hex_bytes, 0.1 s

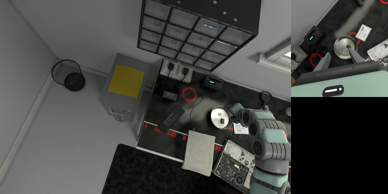R 558 785 141, 24 94 25, 63 4 -77, 69. Base. Camera 1719, 11 96 26, 99 -12 0

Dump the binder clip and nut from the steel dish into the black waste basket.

78A7718837DC95C6FEAC8800800800
